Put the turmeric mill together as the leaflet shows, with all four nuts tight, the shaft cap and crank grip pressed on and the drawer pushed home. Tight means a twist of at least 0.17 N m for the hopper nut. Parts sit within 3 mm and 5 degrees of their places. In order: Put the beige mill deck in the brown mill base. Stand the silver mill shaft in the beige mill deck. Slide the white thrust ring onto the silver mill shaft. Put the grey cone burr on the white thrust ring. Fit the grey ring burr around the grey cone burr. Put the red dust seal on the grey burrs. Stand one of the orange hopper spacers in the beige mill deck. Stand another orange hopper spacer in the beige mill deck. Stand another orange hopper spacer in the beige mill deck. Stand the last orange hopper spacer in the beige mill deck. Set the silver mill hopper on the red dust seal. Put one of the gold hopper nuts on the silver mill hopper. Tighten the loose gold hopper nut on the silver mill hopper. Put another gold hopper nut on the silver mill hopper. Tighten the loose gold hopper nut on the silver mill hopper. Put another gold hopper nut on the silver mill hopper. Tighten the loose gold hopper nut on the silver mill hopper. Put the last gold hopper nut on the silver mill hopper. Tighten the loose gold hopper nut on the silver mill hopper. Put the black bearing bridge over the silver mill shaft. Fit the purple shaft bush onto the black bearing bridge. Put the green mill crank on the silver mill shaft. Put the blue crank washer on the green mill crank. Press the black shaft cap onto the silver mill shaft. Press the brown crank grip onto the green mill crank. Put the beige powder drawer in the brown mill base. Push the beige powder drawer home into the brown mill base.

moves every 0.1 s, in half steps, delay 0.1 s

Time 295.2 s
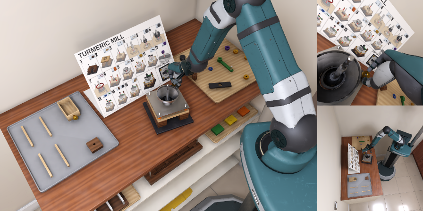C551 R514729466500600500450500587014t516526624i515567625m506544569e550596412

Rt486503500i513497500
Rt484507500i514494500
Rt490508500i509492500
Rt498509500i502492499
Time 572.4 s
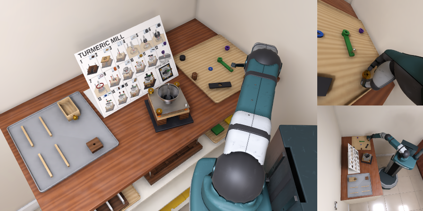C551 R601751498500600500534500594017t515524624i516569625m506543574e572644404

Rt500499500
Ri499501500
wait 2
Rt500505500i500495500
hold
Ri500495500
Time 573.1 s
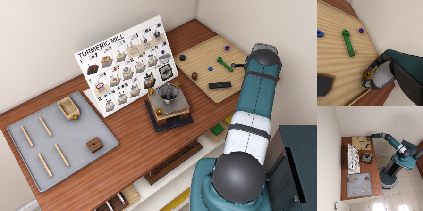C551 R601751498500600500534500594015t515526624i515568625m506543574e572644404

Rt500504500i500495500
Rt500504500i500495500
Rt500499500i500499500
Rt500503499i501496499
Rt500507498i501492498m500500497
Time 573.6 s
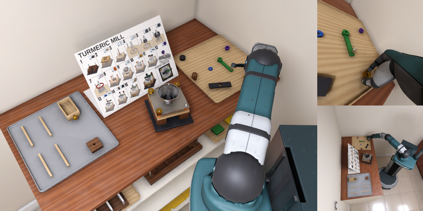C551 R601751498500600500534500594012t515527624i515565626m506543574e572644404

Rt501509498i501491498
Rt501510498i501491498m500500497
Rm500500497
Rm500500497
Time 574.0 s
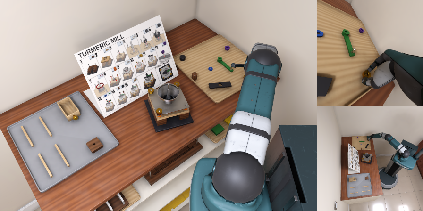C551 R601751498500600500534500594010t515529624i515564626m506544571e572644404

Ri501491497m500500497
Rm500500497
hold
R500496500t501508498i501493498m500500497
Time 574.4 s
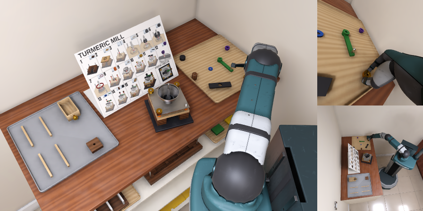C551 R601751498500600500534500594010t515529624i515563625m506544567e572644404

R500488500t501505499i501496499m500500497
R500476500t501504499i501497499m500501499
R500466500m500500501
R495458494498500501500i500496499m500500502
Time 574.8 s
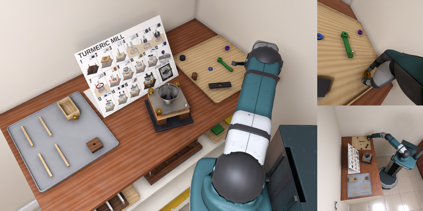C551 R601746498500600500534499594011t515528624i516564625m506544565e572640404

R485448487498498501500m500500502
R469450473
R449458456500494500500i500495499
R435466445500492500500t501505499i501494499
